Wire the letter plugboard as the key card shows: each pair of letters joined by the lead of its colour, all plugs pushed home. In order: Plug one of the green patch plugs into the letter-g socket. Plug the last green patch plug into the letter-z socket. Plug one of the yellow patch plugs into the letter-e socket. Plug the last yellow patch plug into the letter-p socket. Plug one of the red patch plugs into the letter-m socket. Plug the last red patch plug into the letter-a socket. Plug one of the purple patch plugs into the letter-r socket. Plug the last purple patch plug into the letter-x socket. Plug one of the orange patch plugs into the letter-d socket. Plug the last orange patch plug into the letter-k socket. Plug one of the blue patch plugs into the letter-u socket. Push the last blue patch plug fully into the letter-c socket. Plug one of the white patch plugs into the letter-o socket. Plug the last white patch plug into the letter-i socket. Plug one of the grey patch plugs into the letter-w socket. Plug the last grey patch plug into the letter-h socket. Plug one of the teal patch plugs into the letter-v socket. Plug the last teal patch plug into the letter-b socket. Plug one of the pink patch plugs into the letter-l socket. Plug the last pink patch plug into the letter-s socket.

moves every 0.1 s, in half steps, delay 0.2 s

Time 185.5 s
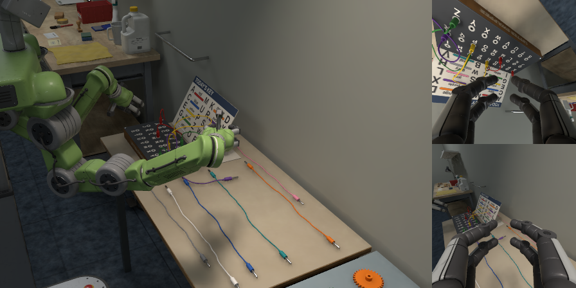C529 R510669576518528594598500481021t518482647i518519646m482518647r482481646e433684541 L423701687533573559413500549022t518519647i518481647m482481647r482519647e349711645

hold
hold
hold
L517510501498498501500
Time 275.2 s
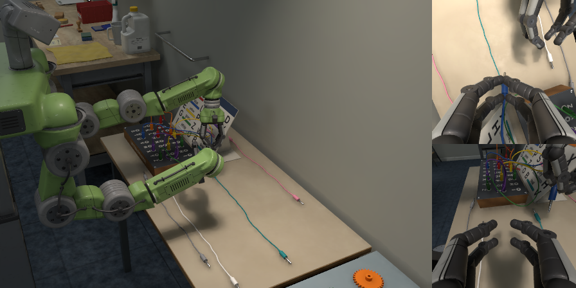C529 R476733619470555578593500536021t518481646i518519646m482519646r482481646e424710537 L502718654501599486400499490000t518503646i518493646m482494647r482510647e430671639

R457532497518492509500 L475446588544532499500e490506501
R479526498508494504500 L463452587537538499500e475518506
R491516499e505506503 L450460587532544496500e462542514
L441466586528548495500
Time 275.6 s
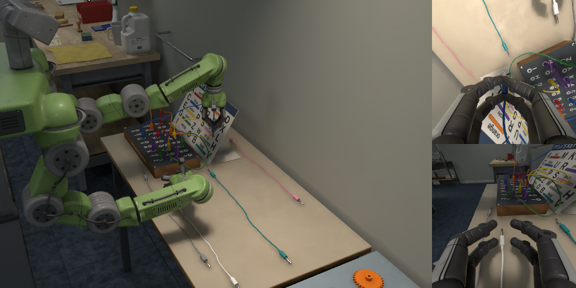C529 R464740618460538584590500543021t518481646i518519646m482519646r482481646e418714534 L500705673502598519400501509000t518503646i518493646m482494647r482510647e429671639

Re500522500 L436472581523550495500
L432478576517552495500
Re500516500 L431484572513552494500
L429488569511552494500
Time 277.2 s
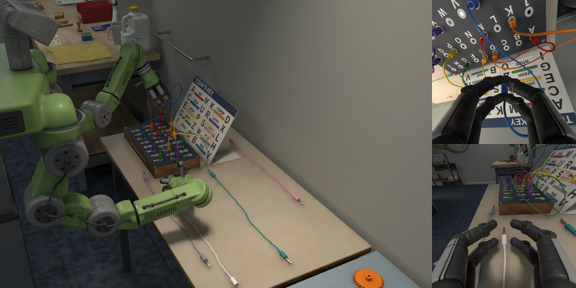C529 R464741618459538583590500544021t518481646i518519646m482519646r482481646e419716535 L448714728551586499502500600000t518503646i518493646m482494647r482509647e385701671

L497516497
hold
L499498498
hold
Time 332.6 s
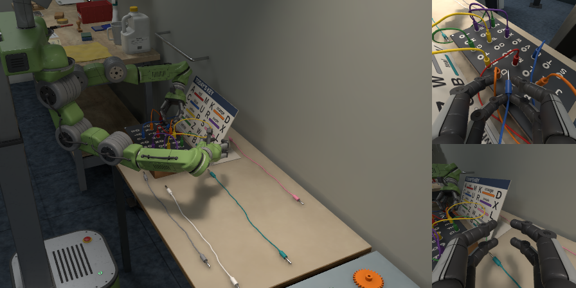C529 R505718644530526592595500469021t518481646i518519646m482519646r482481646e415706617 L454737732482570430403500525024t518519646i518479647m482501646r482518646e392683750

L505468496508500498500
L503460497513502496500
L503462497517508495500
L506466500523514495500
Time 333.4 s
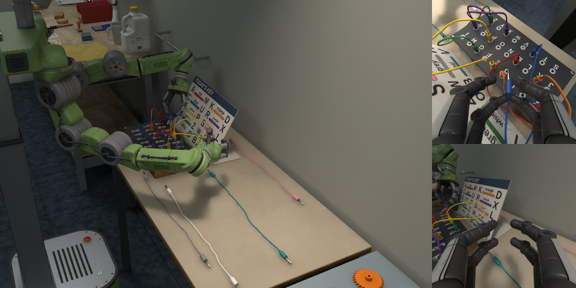C529 R505718644530526592595500469021t518481646i518519646m482519646r482481646e415706617 L459725732482585450406500534024t518519646i518479646m482501646r482518646e395673744

L511480503525512488500
L503484497525514488500
L496488495525516488500
L494488494524518488500
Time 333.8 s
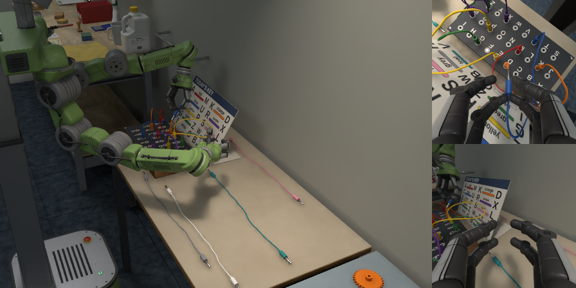C529 R505718644530526592595500469021t518481646i518519646m482519646r482481646e415706617 L462721733485594469410500543024t518519646i518479646m482501646r482518646e396673739

L490490495522518489500
L487492493519520488500
L487494492519520488500
L485494492521520487500e475522474
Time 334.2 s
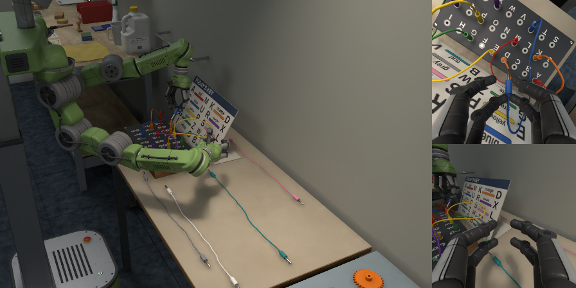C529 R505718644530526592595500469021t518481646i518519646m482519646r482481646e415706617 L461719732492599487416500555024t518519646i518479646m482501646r482518646e392677733

L484494490519520486500e471522476
L483494493518520484500
L483496493517520486500e469532481
L483496493517520486500
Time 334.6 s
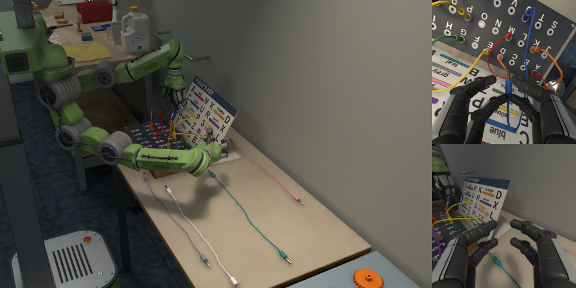C529 R505718644530526592595500469021t518481646i518519646m482519646r482481646e415706617 L459718731502600502426500567024t518519646i518479646m482501646r482518646e385683728

L481498493516520484500e465532484
L481498493515520483500
L481496493514520483500e460534487
L481498493514520483500
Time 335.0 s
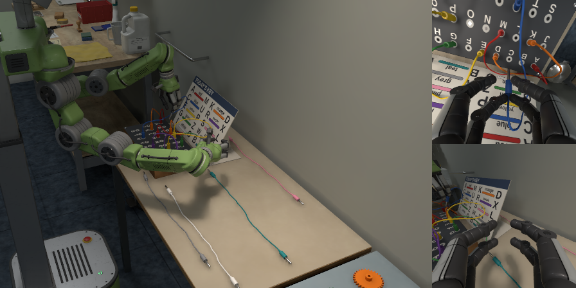C529 R505718644530526592595500469021t518481646i518519646m482519646r482481646e415706617 L456718730515598512437500577024t518519646i518479646m482501646r482518646e377691724

L481500493513520481500
L481502493513520481500
L481500493511522482500
L480500496511522482500
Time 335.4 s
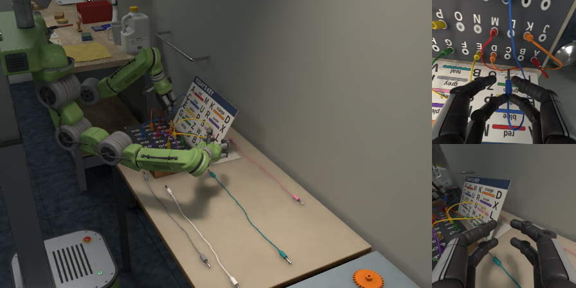C529 R505718644530526592595500469021t518481646i518519646m482519646r482481646e415706617 L453718728531593518449500586024t518519646i518479646m482501646r482518646e368701722

L480502496508520481500
L482504495508520481500
L482504495508520479500
L482506495506520479500
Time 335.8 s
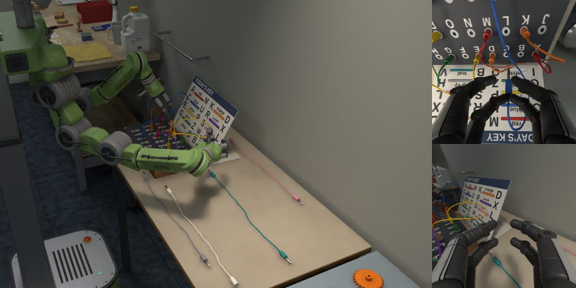C529 R505718644530526592595500469021t518481646i518519646m482519646r482481646e415706617 L450718727547586518464500593024t518519646i518479646m482501646r482518646e360711722

L482508497506522479500
L485508499506520479500
L487510498504518480500
L489512499503516484500
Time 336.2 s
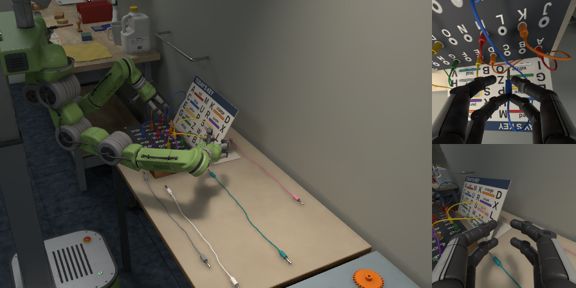C529 R505718644530526592595500469021t518481646i518519646m482519646r482481646e415706617 L447719726563577514479500598024t518519646i518479646m482501646r482518646e349721723

L492512501503510489500
L494510500501506491500
L496504501500504494500
hold
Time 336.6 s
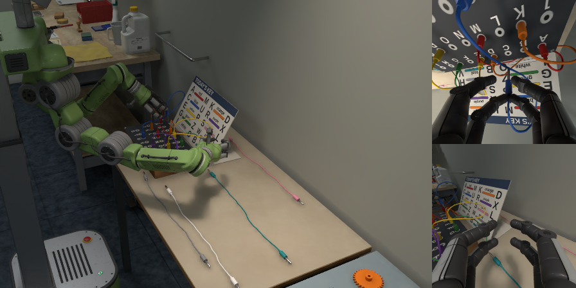C529 R505718644530526592595500469021t518481646i518519646m482519646r482481646e415706617 L446721725571570509487499599024t518519646i518479646m482501646r482518646e342726725

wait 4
L498500501
L500500500
hold
hold
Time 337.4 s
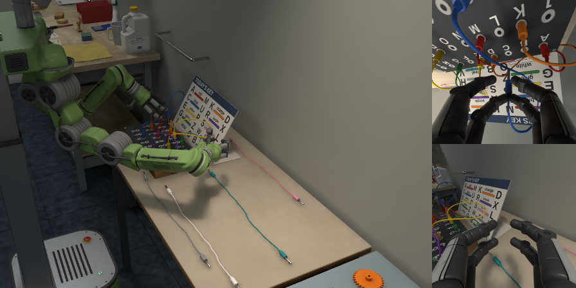C529 R505718644530526592595500469021t518481646i518519646m482519646r482481646e415706617 L446722725571569509488500599024t518519646i518479646m482501646r482518646e341727725

hold
L494512500499500503500
L494524500499500504500
L494528500499500504500
L496526499
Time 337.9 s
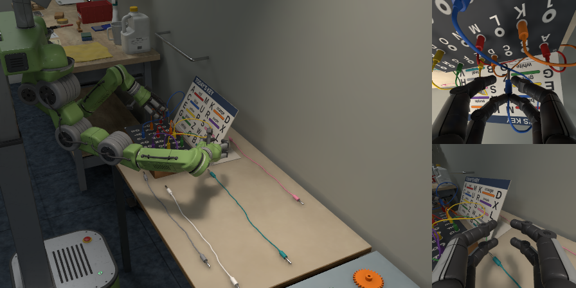C529 R505718644530526592595500469021t518481646i518519646m482519646r482481646e415706617 L446724725571570508488500599024t518519646i518479646m482501646r482518646e341727725

L496524501501500502500
L496518501
L496510501
hold
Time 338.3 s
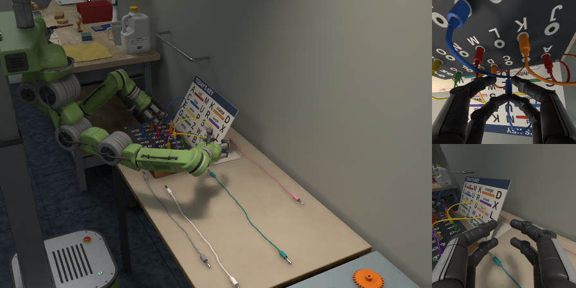C529 R505718644530526592595500469021t518481646i518519646m482519646r482481646e415706617 L445729725569572508488500599024t518519646i518479646m482501646r482518646e339728725

hold
hold
hold
hold
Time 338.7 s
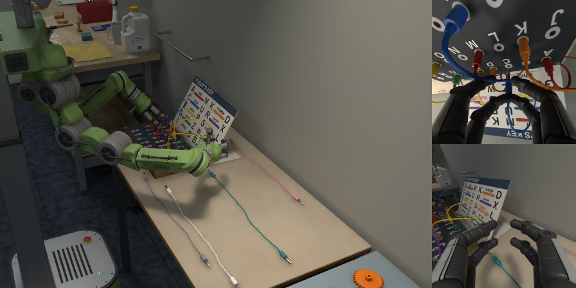C529 R505718644530526592595500469021t518481646i518519646m482519646r482481646e415706617 L445730725569572509488500599024t518519646i518479646m482501646r482518646e338729725

L496502501499500498500
hold
L496502501
L498504501
L498508501
L498510501
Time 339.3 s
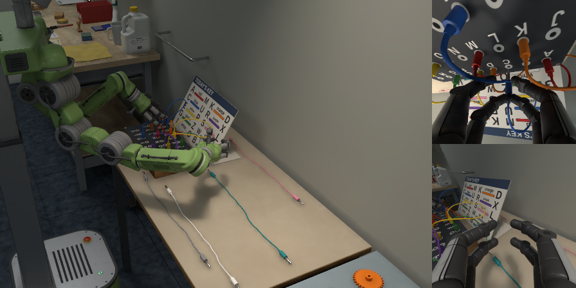C529 R505718644530526592595500469021t518481646i518519646m482519646r482481646e415706617 L445731725569571508488500599024t518519646i518479646m482501646r482518646e338729725

L498512501
L496514501
hold
L498502501
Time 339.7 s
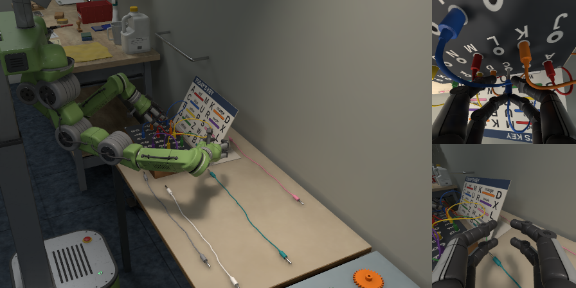C529 R505718644530526592595500469021t518481646i518519646m482519646r482481646e415706617 L445733725569572508488500599024t518519646i518479646m482501646r482518646e336730725

hold
hold
L500502500497500511500
L500506500495500525500
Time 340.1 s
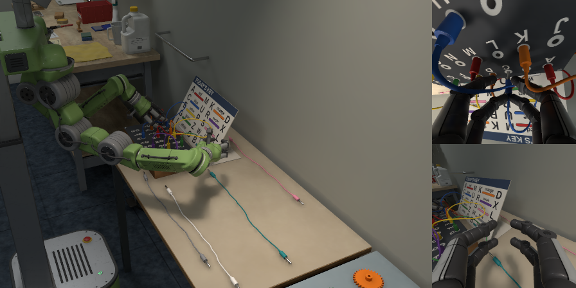C529 R505718644530526592595500469021t518481646i518519646m482519646r482481646e415706617 L445734725569572508488500599024t518519646i518479646m482501646r482518646e336730725

L500508500497500530500
L498512501497500530500
L498518501498500521500
L501526502499500511500
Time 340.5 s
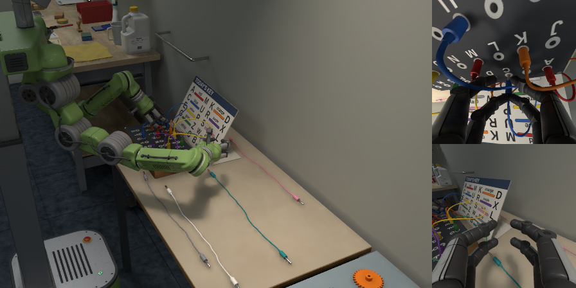C529 R505718644530526592595500469021t518481646i518519646m482519646r482481646e415706617 L445735725556582506488500599023t518519646i518480646m482501645r482518646e346724725

L501536502
L503540501499500504500t500504500i500494500
L504536501
Li500492502r500493499
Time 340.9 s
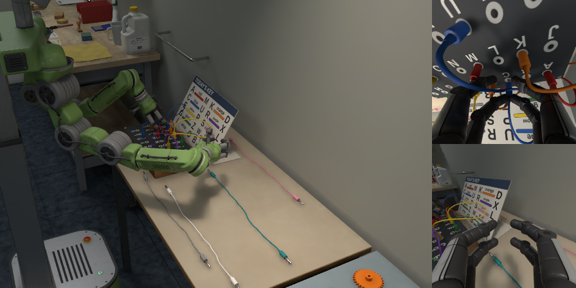C529 R504718644530526592595500469021t518481646i518519646m482519646r482481646e415705617 L445739725551586506488500599022t518520646i518483645m482501645r482519646e347724725

Li500491502
L502520499
L500506500m500507496
L496494499
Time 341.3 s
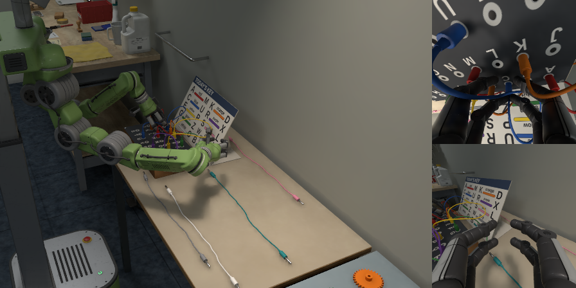C529 R504718644530526592595500469021t518481646i518519646m482519646r482481646e415706617 L445739725551586506489500599024t518523646i518483645m482501645r482519646e347724725

L496490499i500492501
Li500491502
hold
Li500491502
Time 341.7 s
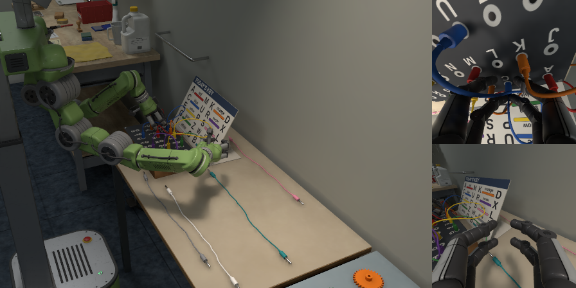C529 R505718644530526592595500469021t518481646i518519646m482519646r482481646e415706617 L445739726549587506489500599026t518523646i518481645m482501645r482518647e347724725

Li500491502
Lt500496500i500502501m500488501r500501500
R496500501502502499500 L497494497m500479501
R493500504500504500500 L497488497i500503500m500475501
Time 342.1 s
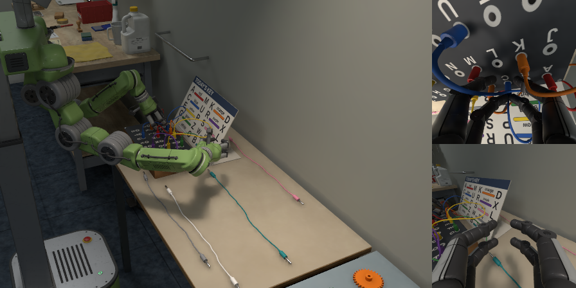C529 R505718644530526592595500469021t518481646i518519646m482519646r482481646e415706617 L445738726549587506488500599027t518522646i518480647m482500645r482518647e347723725

R487504512500506500500 L494478500499498498500m500487501
R483504520499510498500 L491464505501498496500i500501500m500497501
R481504521499512498500 L487446512501498489500i500499500r500499500
R482500516502510499500 L485430526503496482500i500499500m500502500
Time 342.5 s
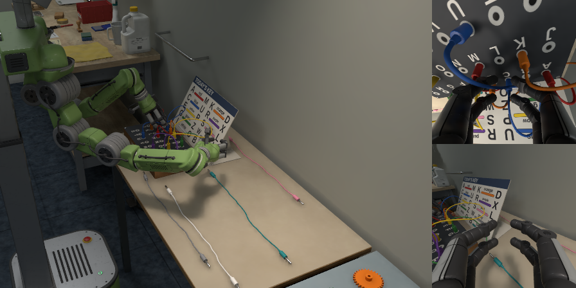C529 R503719646535526590593500464021t518481646i518519646m482519646r482481646e410709619 L444734725551586506488500599021t518519646i518482647m482479646r482519647e348722725

R487498511502506499500 L489426545505490475500
L495430563504486473500
L497430568502482487500
L494430567501480502500
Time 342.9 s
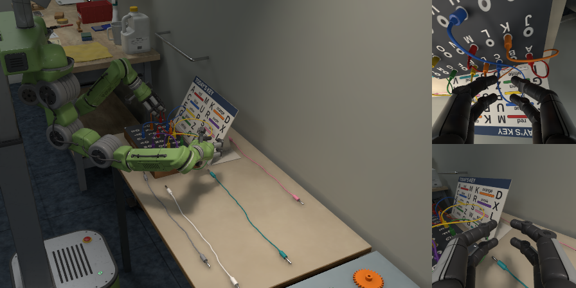C529 R501719648539525588591500459021t518481646i518519646m482519646r482481646e405712622 L442719735563576512481500598022t518519646i518481647m482481647r482519647e345722726

L489432558497480511500
L484440543494484514500
L482454531495488512500
L486472521498492507500
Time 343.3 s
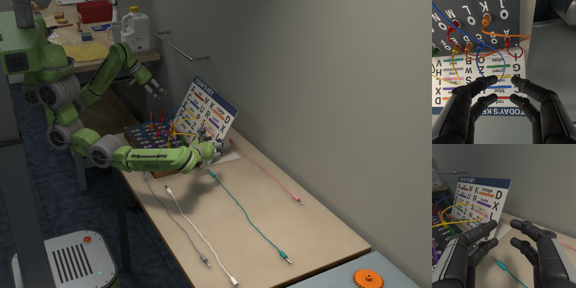C529 R501719648539525588591500459021t518481646i518519646m482519646r482481646e405712622 L440703748556581518467501595022t518519646i518481647m482481646r482519647e352711730

L491486511
hold
hold
L498498501
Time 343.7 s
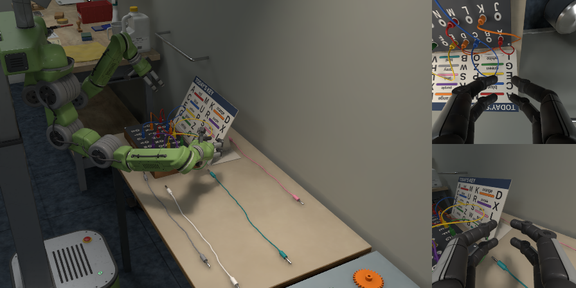C529 R501719648539525588591500459021t518481646i518519646m482519646r482481646e405712622 L439701750554582519465501594022t518519646i518481647m482481646r482519647e354706730

hold
B500496500
B498490500
B497482500
B496475500
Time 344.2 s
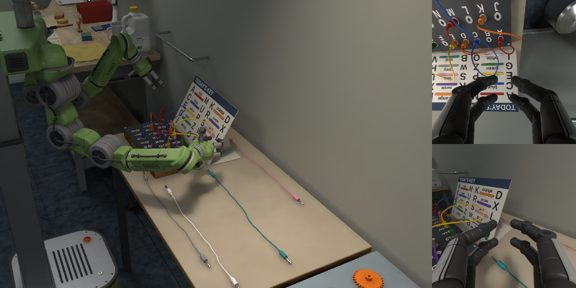C529 R502719647539526588591500459021t518481646i518519646m482519646r482481646e406712620 L439701749554582519465501594022t518519646i518481647m482481646r482519647e354706729

B495467501
B494461501
B493456501
B492451500
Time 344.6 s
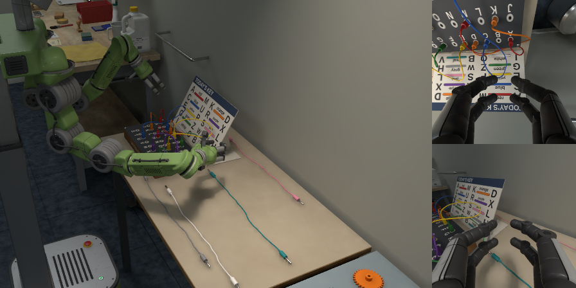C529 R505719637539525588591500460021t518481646i518519646m482519646r482481646e410712607 L443701738554582519465501594022t518519646i518481647m482481646r482519647e358706716

B491446500
B490443501
B490440501
B490438501
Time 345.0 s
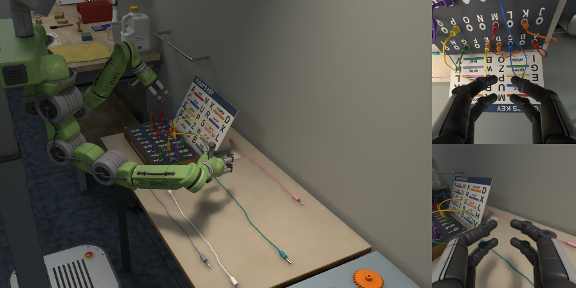C529 R512719616539525588592500460021t518481646i518519646m482519646r482481646e417712585 L449701717554582519465501594022t518519646i518481647m482481646r482519647e365706694

B490437501
B490437501
B490438500
B490439500
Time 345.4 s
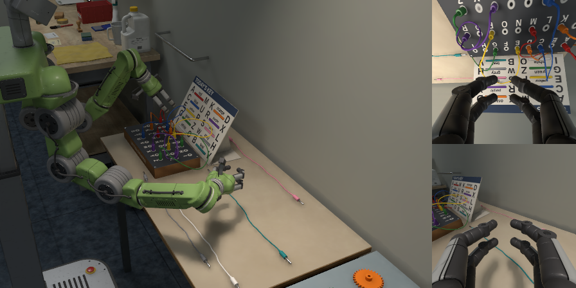C529 R520719590539525589592500460021t518481646i518519646m482519646r482481646e425712559 L457701691554582520464501593022t518519646i518481647m482481646r482519647e373706668

B491441501
B491445501
B492450501
L497500503500500500500 B493454500
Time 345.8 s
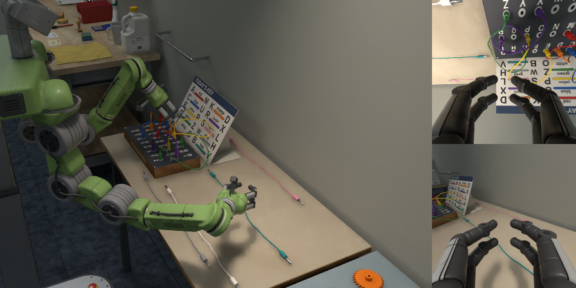C529 R528719565538525589592500460021t518481646i518519646m482519646r482481646e433712535 L465701665554582520464501593022t518519646i518481647m482481646r482519647e381706643

B494460500
L497500503 B494466500
B495473501
B497480501
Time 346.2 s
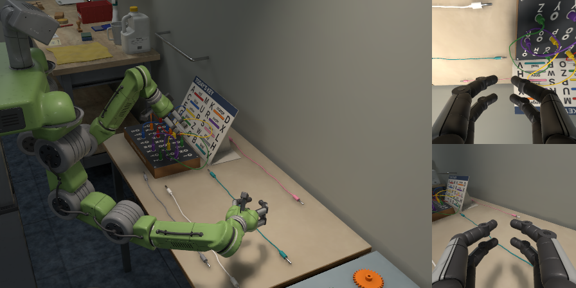C529 R534719547538525589592500460021t518481646i518519646m482519646r482481646e438712518 L471701647553582520464500593022t518519646i518481647m482481646r482519647e386706626

B498487500
hold
hold
hold
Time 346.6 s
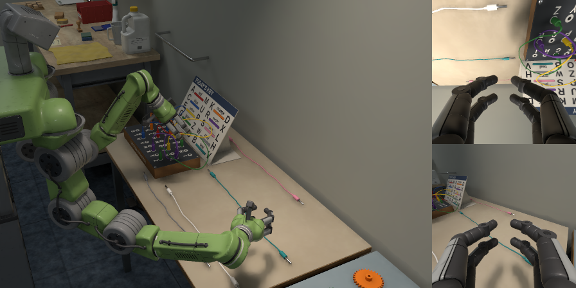C529 R536719539538525589592500460021t518481646i518519646m482519646r482481646e440712512 L473701640553582520464500593022t518519646i518481647m482481646r482519647e388706620

hold
hold
R499500496
hold
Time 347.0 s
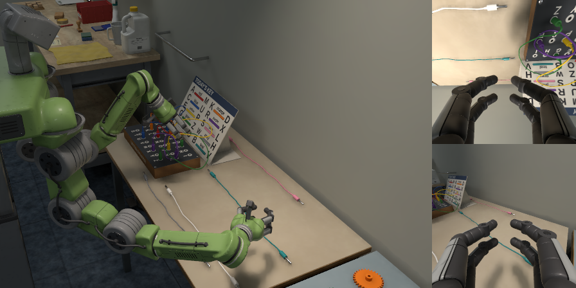C529 R536719540538525589592500460021t518481646i518519646m482519646r482481646e440712512 L473701641553582520464501593022t518519646i518481647m482481646r482519647e388706620

hold
hold
hold
R493500519500496500500 L511496515499494503500
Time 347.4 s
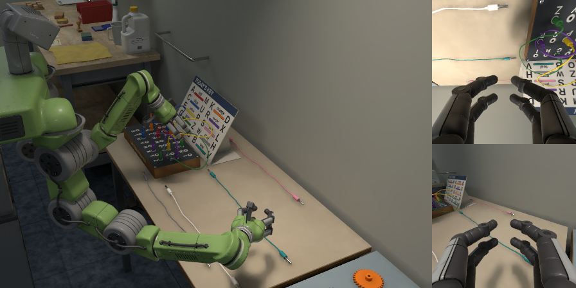C529 R536719539538525589592500460021t518481646i518519646m482519646r482481646e440712512 L473701640553582520464500593022t518519646i518481647m482481646r482519647e388706620

R488502542498488501500 L525496532497484505500
R483504564496480501500 L537504543496470508500
R479508580494472502500 L542512547495460510500
R475512592490464501500 L542514547493452511500
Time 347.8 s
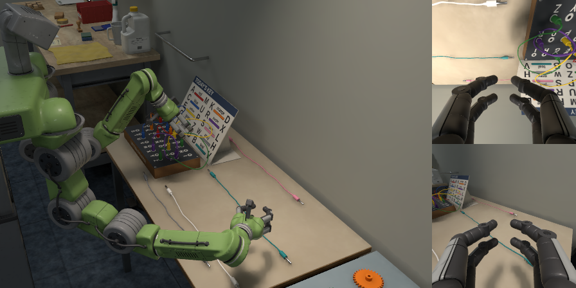C529 R534720545533526591594500466021t518481646i518519646m482519646r482481646e441711514 L476701645549584523457501590022t518519646i518481647m482481646r482518647e394702622

R468514596490458501500 L537516545492448509500
R462514598490456501500 L534518542492446509500
R459514595487454500500 L532518540490446507500
R454514594487454500500 L528514542487448506500
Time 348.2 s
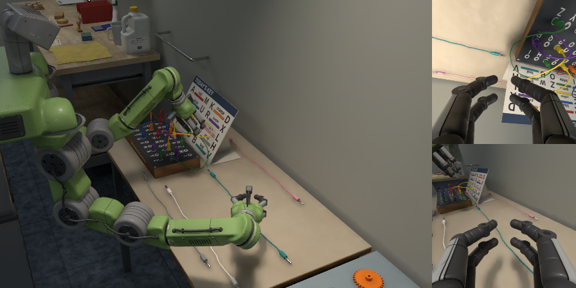C529 R528723565507532594600500492021t518481646i518519646m482519646r482481646e449708520 L486705655531589532428500569022t518519646i518481647m482481646r482518647e406693624

R449514592489456499500 L525514540485448507500
R444514589491458499500 L523512541483448505500
R439512585491460497500 L521508540482448504500
R431512581492464496500 L517506541480450502500e547444542
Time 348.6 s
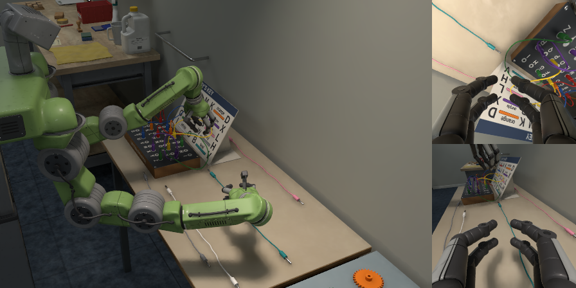C529 R518727585477540589597500526021t518481646i518519646m482519646r482481646e455703530 L492709663512594532407500536022t518519646i518481647m482481646r482518647e417680629

R423512575495468497500 L513502542477450501500
R419510568497476499500e476514537 L510500543476452497500e538460553
R414510561498482501500 L508498544473452496500e530470555
R408508554501488502500 L504492545473452494500
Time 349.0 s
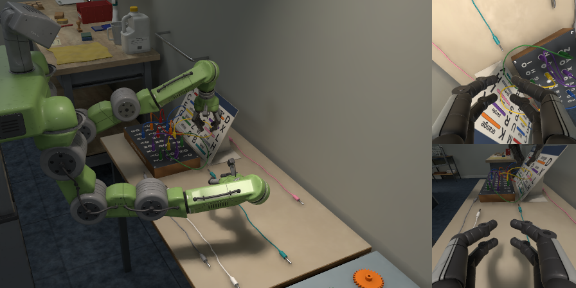C529 R502730602456545578587500549021t518481646i518519646m482519646r482481646e453703539 L496710672499598518400499499022t518519646i518481647m482481646r482518647e426668639

R404508547504494501500 L499486544472452490500e509470560
R401514538505504503500 L493486544470454486500e496488560
R400514530508510506500 L490482547470456484500e488490561
R411520518510514505500 L486476549469458481500
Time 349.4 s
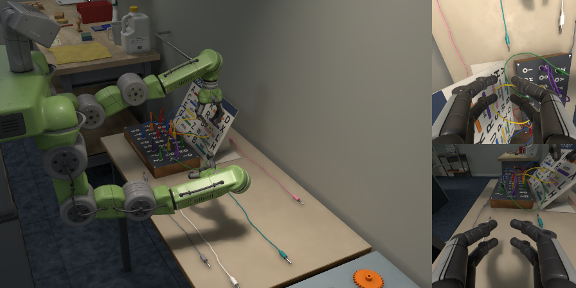C529 R483733614451545575584500555021t518481646i518519646m482519646r482481646e438711541 L497709681501600497407500464022t518519646i518481647m482481646r482518647e428662651

R427528508508516506500 L482474548470460478500
R454528502506512505500 L475470546469462474500
R477528499505506503500 L468468546468466472500
R491518499 L463462548469468470500
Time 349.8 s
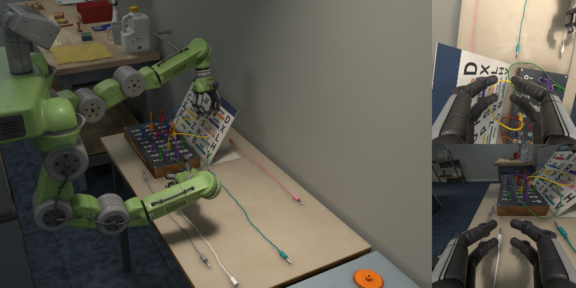C529 R466738618458539582589500546021t518481646i518519646m482519646r482481646e420719536 L495704691518596478422500437022t518519646i518481647m482481646r482518647e420660662

L457458549470470465500
L446454549469474462500
L439448547470478459500
L431446547472482457500
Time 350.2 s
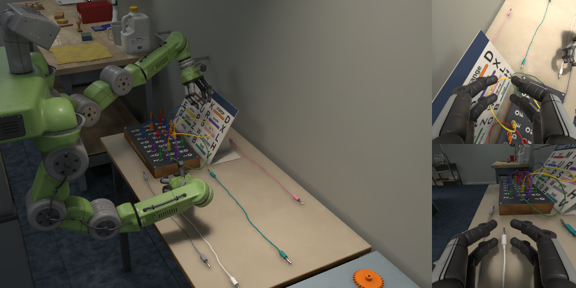C529 R464741618459537583590500544021t518481646i518519646m482519646r482481646e419720535 L487695701547581465439500420022t518519646i518481647m482481646r482518647e404665669

R499498498 L423448548472486457500
L416454548474490458500
L412462547478494463500
L418476539485498471500
